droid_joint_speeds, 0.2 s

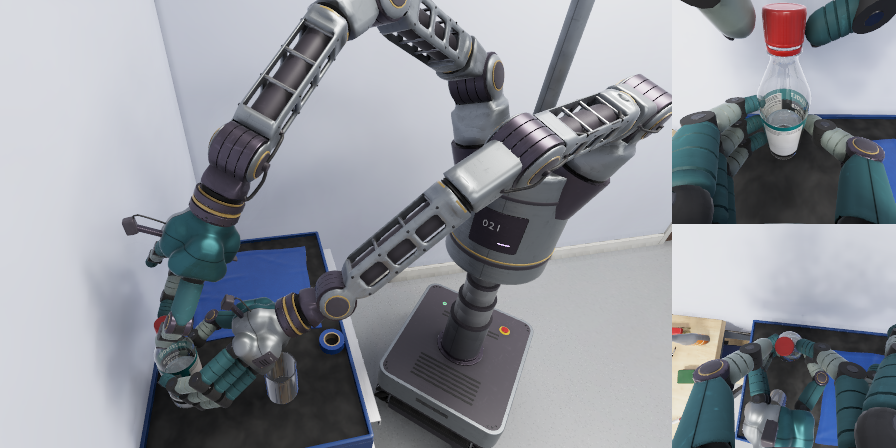R joints 6 50 -3 67 136 -34 -33, 1005 -417 248, 48 -21 -85, -60 -79 -14, 40, tips 0 -35 232, 37 164 207, 0 33 234, -37 161 210. L joints -21 89 0 51 134 15 -73, 1001 -413 102, 64 -63 -43, -70 -71 0, 66, tips 0 48 231, 37 -43 233, 0 -46 234, -37 -43 233. Torso joints 305. Camera 1224 85 834, -67 -42 -61, -55 84 2

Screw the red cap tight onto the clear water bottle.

[0.37, -0.07, 0.44, 0.07, 0.04, 0.12, -0.82, 0.80, 0.000, 0.000, 0.000, 0.000, 0.000, 0.000, 0.000, 0.000, 0.000, 0.000, 0.000, 0.000, 0.00, 0.00, 0.00, 0.00, 0.00, 0.00, 0.00, 0.75, 0.000, 0.000, 0.000, 0.000, 0.000, 0.000, 0.000, 0.000, 0.000, 0.000, 0.000, 0.000, 0.000]
